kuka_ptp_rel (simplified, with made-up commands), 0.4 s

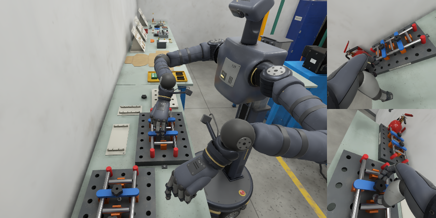R joints 78 12 -83 95 61 -63 30, 504 118 952, 0 -1 -100, 58 81 -1, 45, tips 15 17 124, 24 77 125, 7 76 125, -10 40 66, -22 39 60. L joints 69 79 -58 96 76 -66 18, 552 466 1033, 0 0 -100, -100 -1 0, 54, tips 15 0 124, 15 -94 126, 6 -43 74, -10 -40 66, -22 -39 59. Torso joints 687. Base. Camera 698 717 1504, -25 -78 -57, -95 30 1

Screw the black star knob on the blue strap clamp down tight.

R: PTP_REL {A1 -1.41, A2 -2.33, A3 4.44, A4 -13.61, A5 28.20, A6 -1.28, A7 -53.13}
R: GRIP(45.1)
L: GRIP(54.2)
